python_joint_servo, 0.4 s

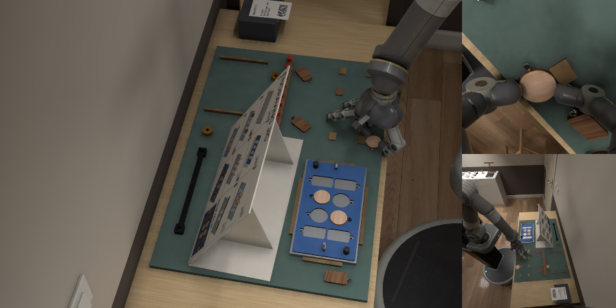R joints -4 16 1 145 -8 20 24, 377 25 19, 2 -1 -100, 93 -37 3, 32, tips 0 -30 158, 30 125 157, 0 25 160, -30 125 157. Torso joints 730. Base. Camera 86 1221 1487, 32 -53 -78, -88 -47 -4
arm.servo_j([-0.067, 0.287, 0.019, 2.528, -0.135, 0.350, 0.415])
arm.gripper.move(0.032)
arm.move_thumb(0.000, -0.030, 0.158)
arm.move_index(0.030, 0.125, 0.157)
arm.move_middle(0.000, 0.025, 0.160)
arm.move_ring(-0.030, 0.125, 0.157)
torso.move(0.730)
base.move(0.000, 0.000, 0.000)

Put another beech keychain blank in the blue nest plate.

arm.servo_j([-0.071, 0.270, 0.022, 2.530, -0.139, 0.368, 0.409])
arm.gripper.move(0.017)
arm.move_thumb(0.000, -0.026, 0.156)
arm.move_index(0.030, 0.126, 0.156)
arm.move_middle(0.000, 0.018, 0.157)
arm.move_ring(-0.030, 0.126, 0.155)
